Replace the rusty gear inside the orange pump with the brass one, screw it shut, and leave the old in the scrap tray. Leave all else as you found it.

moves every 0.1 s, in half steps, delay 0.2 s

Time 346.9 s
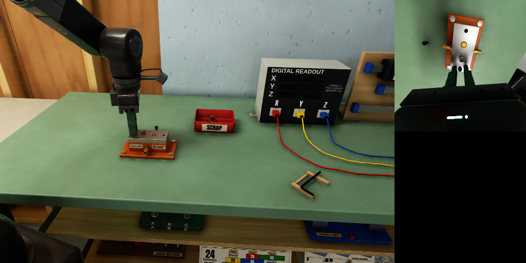C529 R455588406500600500528500404015e416464353

R499500498500382500500
R499498498500382500500
R499498498500382500500
R500498500500412500500
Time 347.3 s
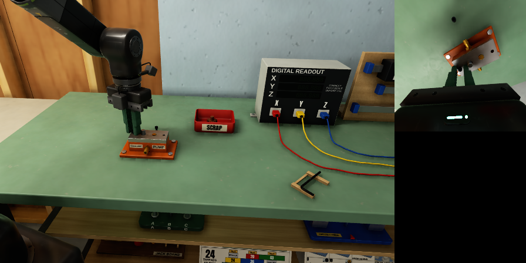C529 R455588406500600500592500462015e416464353

R500500500500462500500
R499500498500492500500
hold
hold
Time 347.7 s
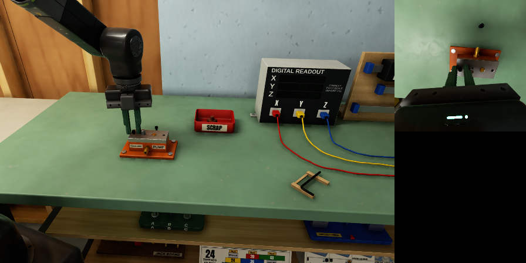C529 R456588406500600499599500511015e416464353

R500498500500500500497
hold
hold
R499500498
hold
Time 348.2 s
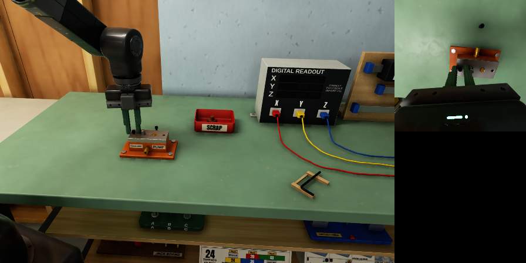C529 R456588406500600499599500512015e416464353

R499500498502500499497
hold
R499498498500500500497
hold
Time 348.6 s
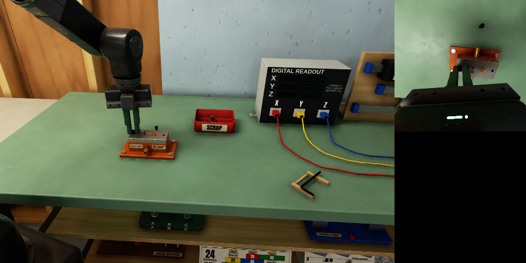C529 R456588406500600500599500512009e416464353

hold
hold
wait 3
R500498497500508500500
R500498497500538500500
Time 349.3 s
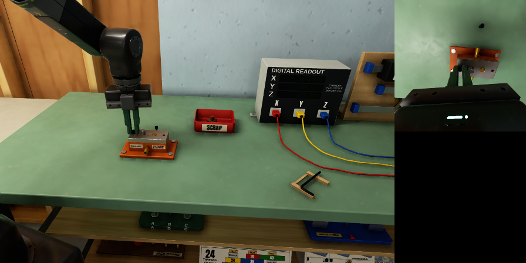C529 R456588406500600500599500512008e416464353

R499498498500566500500
R499500498500576500500
R499500498500578500500
R499500498500578500500
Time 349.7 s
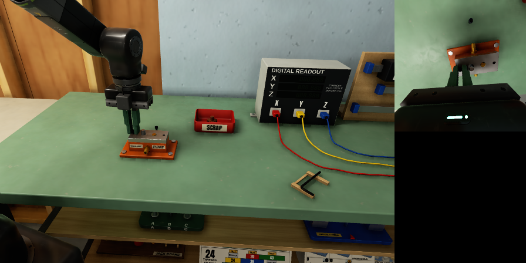C529 R455588406500600500597500478008e416464353

R499500498500578500500
R499500498500578500500
R499500498500578500500
R499500498500578500500
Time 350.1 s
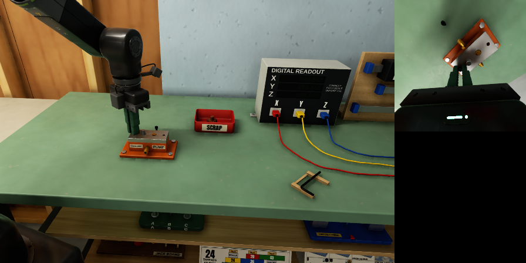C529 R455588406500600500568500427008e416464353

R499500498500578500500
R499500498500578500500
R499500498500580500500
R499500498501580502500
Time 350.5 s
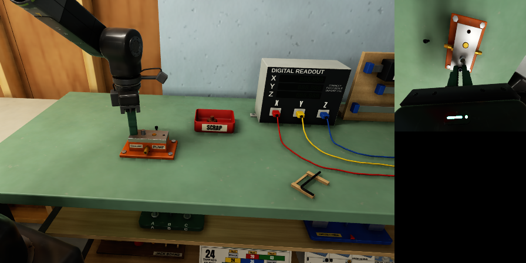C529 R455588406500600499515500401008e416464353

R499500498501578502500
R499498498500578500500
R499498498500578500500
R499498498500578500500
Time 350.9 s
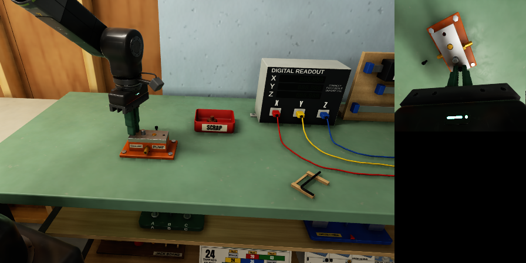C529 R455588406499600500457500410008e416464353

R499498498500578500500
R499498498500578500500
R499498498500578500500
R499498498500570500500
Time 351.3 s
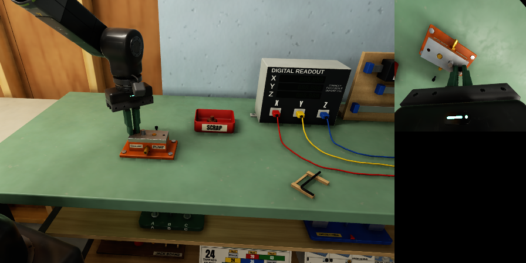C529 R455588407499600500414499450008e416464353

R499498498500542500500
hold
R499498498500502500500
hold
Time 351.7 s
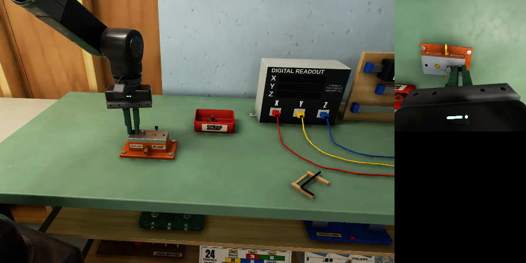C529 R455588407499600500401499488008e416464353

hold
R499498498500500500507
hold
hold
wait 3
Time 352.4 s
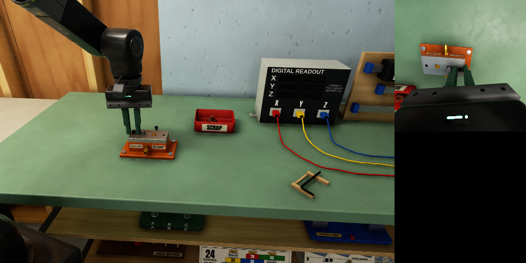C529 R455588407499600500401499489015e416464353

hold
R499500498500488500500
R499500498500446500500
R500500500500404500500
R500500500500386500500
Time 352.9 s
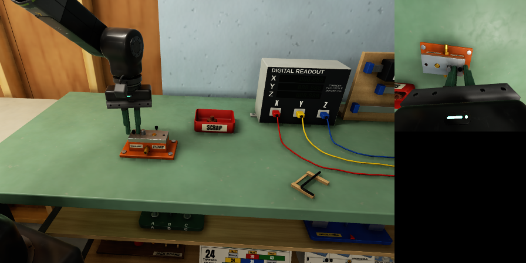C529 R455588407499600500402499480015e416464353

R499498498501382502500
R499498498501380502500
R499498498502382499500
R499500498502382499500
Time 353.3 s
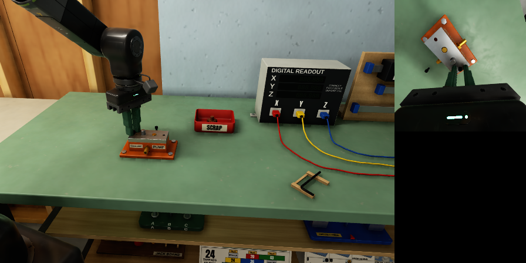C529 R455588406499600500451499413015e416464353

R499500498500382500500
R502500499500382500500
R500498500500382500500
R500498500500382500500
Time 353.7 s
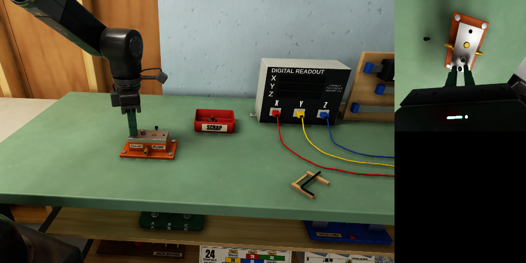C529 R455588406499600500538500407015e416464353

R500498500500382500500
R499500498500382500500
R499500498500392500500
R499500498500436500500
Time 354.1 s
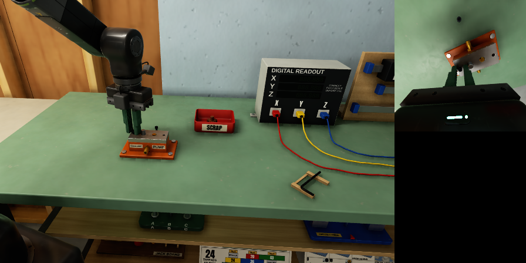C529 R456588406500600499596500472015e416464353

hold
R499498498500498500500
hold
hold
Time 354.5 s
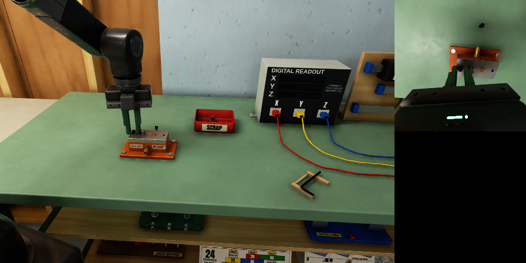C529 R456588406500600499599500511015e416464353

R500500497500500500497
hold
R499500498
R499498498500500500497
R499498498
R499498498502500499497
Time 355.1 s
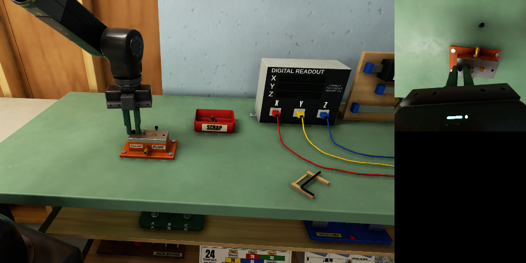C529 R456588406500600499599500511012e416464353

hold
hold
hold
hold
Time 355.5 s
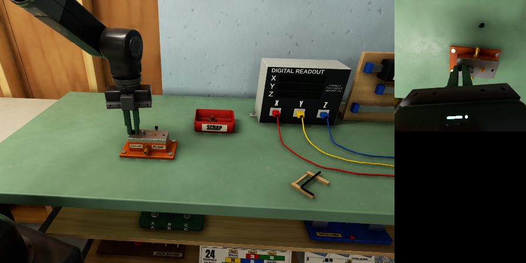C529 R456588406500600500599500511008e416464353

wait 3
R499498498500508500500
R499498498500538500500
R499498498500566500500
R499498498500576500500
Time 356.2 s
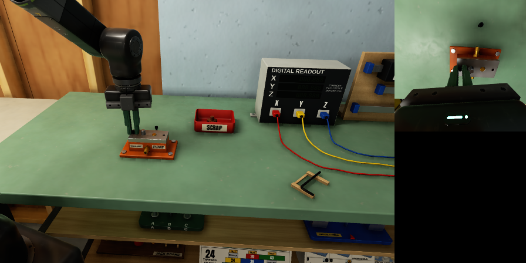C529 R456588406500600500600500505008e416464353

R499498498500578500500
R499498498500578500500
R499498498501578502500
R499498498501578502500
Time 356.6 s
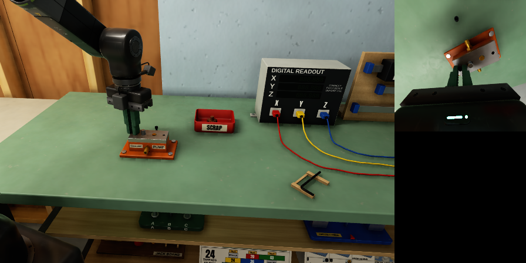C529 R455588406500600499587500450008e416464353

R499498498500578500500
R499498498498578501500
R499498498498578501500
R499498498500578500500
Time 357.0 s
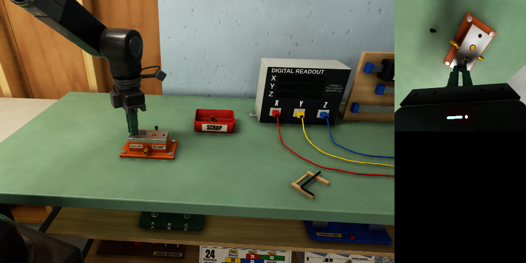C529 R455588406499600500544500410008e416464353

R499498498500578500500
R499498498500580500500
R499498498500580500500
R499498498500578500500
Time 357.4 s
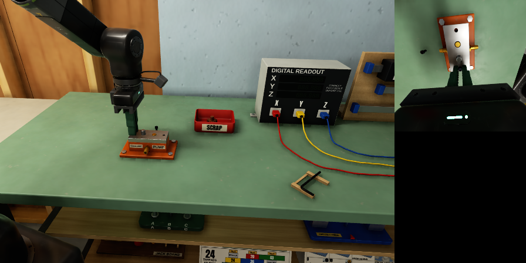C529 R455588406499600500485500401008e416464353

R499498498500578500500
R499498498500578500500
R499498498500578500500
R499498498500578500500
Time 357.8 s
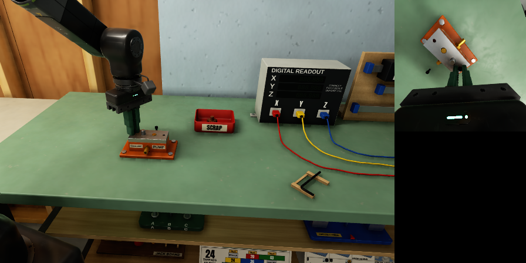C529 R455588407499600501432500427008e416464353

R499498498498578501500
R499498498498570501500
R499498498499542498500
hold
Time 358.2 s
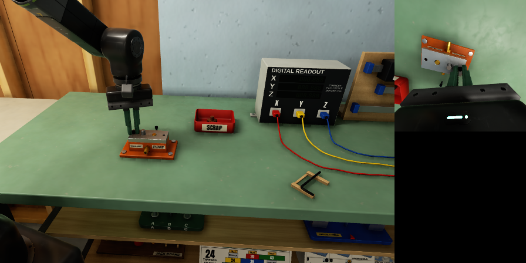C529 R455588407499600500403499477008e416464353

R499498498500502500500
hold
R499498498500500500507
hold
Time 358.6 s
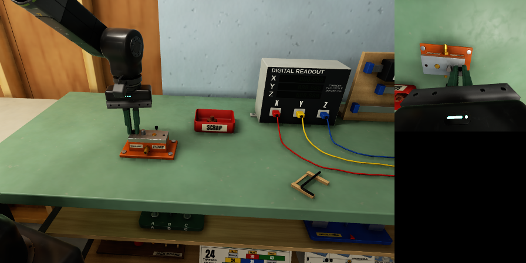C529 R455588407500600500401500489008e416464354

hold
hold
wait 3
R499500498500488500500
R499500498500444500500
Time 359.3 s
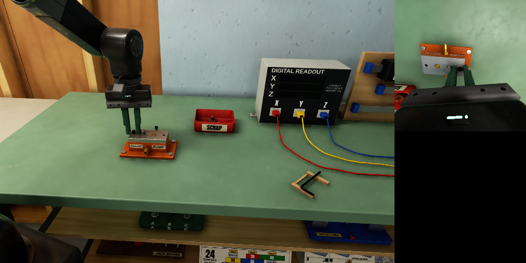C529 R455588407500600500401500489015e416464353

R502500499500402500500
R502500499502386499500
R499498498502384499500
R499498498500382500500
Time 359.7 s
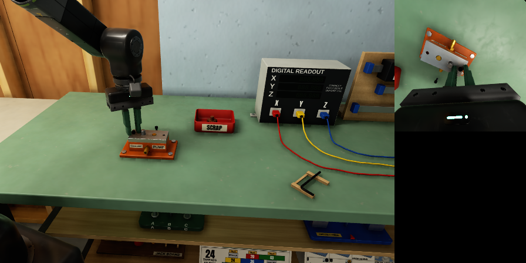C529 R455588407500600500418500442015e416464354

R499498498500382500500
R499500498500382500500
R499500498500382500500
R499500498500382500500
